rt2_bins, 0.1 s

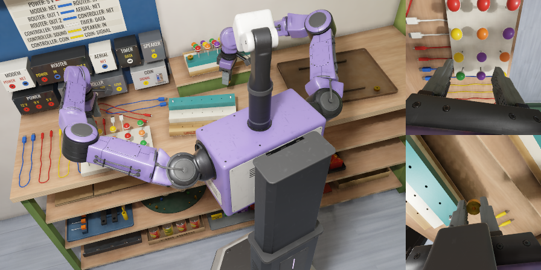R 550 -165 124, 9 8 -99, 67 -74 0, 24. L 561 399 171, 0 0 -100, -90 44 0, 66. Base. Camera -591 426 1159, 64 -25 -73, -46 -89 -9

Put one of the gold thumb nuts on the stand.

0 133 149 129 128 128 124 216 128 128 128 128 128 128 76 128 128 128
